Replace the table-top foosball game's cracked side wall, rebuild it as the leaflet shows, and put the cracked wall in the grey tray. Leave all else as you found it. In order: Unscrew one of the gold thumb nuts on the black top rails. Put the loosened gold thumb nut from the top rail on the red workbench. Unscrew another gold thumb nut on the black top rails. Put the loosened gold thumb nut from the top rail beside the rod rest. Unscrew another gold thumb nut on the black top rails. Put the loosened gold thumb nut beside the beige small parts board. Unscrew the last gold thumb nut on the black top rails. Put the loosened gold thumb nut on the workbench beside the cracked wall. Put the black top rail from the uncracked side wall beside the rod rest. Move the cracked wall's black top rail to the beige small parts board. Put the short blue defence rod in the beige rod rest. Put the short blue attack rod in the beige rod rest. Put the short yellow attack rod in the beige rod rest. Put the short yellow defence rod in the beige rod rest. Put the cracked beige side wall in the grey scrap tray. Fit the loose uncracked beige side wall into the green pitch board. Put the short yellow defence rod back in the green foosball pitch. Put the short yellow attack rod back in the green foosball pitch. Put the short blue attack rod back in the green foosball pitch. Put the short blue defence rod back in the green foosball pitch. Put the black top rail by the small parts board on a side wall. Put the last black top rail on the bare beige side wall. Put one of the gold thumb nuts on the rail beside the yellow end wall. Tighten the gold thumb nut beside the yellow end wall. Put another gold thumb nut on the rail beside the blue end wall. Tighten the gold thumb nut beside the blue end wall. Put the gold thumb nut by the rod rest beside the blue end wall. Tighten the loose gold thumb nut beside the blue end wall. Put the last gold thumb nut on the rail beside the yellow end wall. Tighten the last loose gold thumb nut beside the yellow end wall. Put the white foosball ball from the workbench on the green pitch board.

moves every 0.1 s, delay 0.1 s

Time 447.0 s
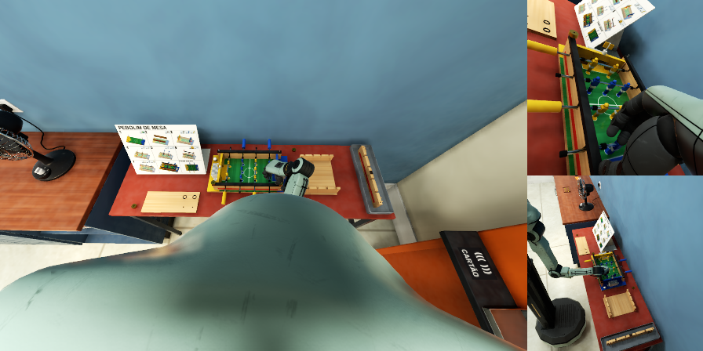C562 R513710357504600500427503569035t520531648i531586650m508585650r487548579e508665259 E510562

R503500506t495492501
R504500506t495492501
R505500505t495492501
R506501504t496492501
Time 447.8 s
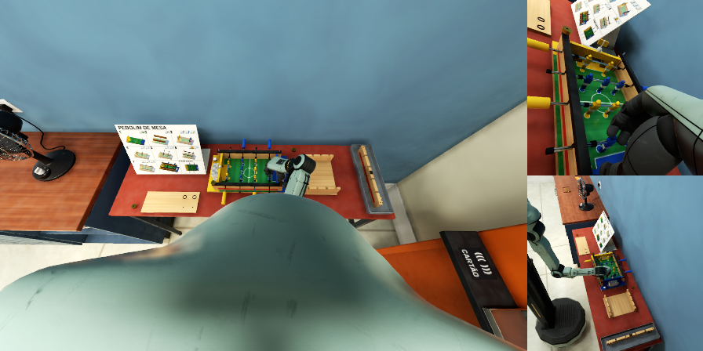C562 R516710361504600500427503569037t517530648i531586650m508585650r487548579e510665262 E510562

R508501498t499489501
R507501497t501489501
R506501496t503490501
R506502496t504491501
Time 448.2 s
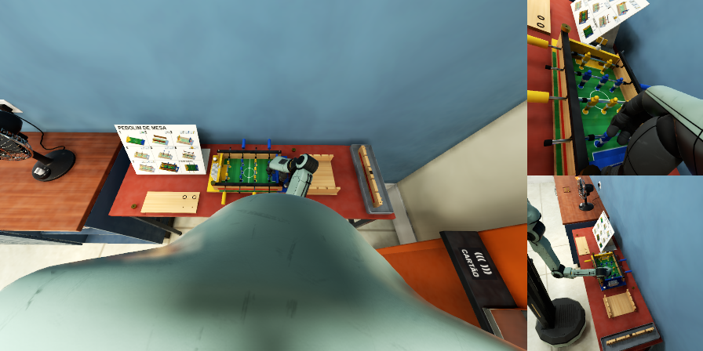C562 R518710361504600500427503568041t514525649i531586650m508585650r487548579e511664263 E510562

R506502495t506494501
R505501494t506496501
R503501494t507498501
R502501493t507500500
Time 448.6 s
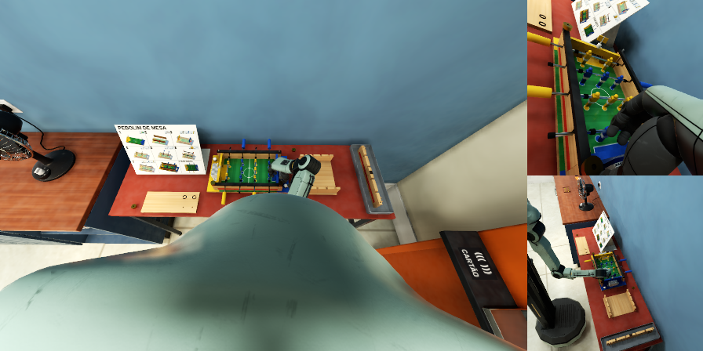C562 R520710360504600501427503568046t516520649i531586650m508585650r487548579e511664262 E510562

R502501492t507502500
R501501492t507504500
R499500493t507505500
R498500493t506506500
